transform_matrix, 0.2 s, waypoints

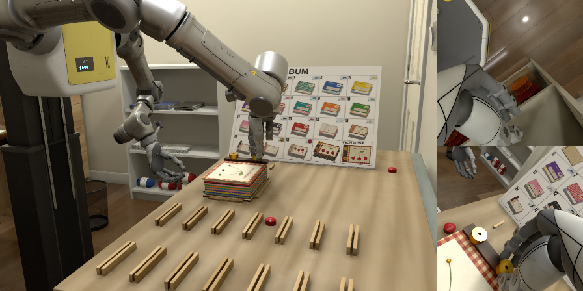R 642 -44 922, 0 -2 -100, -36 93 -2, 16, tips 16 33 134, 26 66 135, 7 65 134, -11 43 66. L 275 232 752, 94 0 -34, 34 1 94, 14, tips 16 -36 134, 25 -66 136, 6 -66 135, -11 -67 131. Base. Camera 915 -982 1198, -36 90 -25, 93 37 -4
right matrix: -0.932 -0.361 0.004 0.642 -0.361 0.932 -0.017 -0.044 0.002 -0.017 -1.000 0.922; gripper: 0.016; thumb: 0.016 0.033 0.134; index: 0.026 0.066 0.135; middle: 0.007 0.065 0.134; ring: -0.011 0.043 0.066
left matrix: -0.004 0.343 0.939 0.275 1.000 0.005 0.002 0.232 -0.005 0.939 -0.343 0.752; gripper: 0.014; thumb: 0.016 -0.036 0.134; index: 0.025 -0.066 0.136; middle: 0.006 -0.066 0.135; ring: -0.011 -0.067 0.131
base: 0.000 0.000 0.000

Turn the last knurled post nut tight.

right matrix: -0.992 0.127 0.004 0.639 0.127 0.992 -0.006 -0.044 -0.004 -0.005 -1.000 0.923; gripper: 0.001; thumb: 0.017 0.053 0.128; index: 0.024 0.056 0.132; middle: 0.007 0.059 0.132; ring: -0.011 0.045 0.063
left matrix: -0.004 0.343 0.939 0.275 1.000 0.006 0.002 0.232 -0.005 0.939 -0.343 0.752
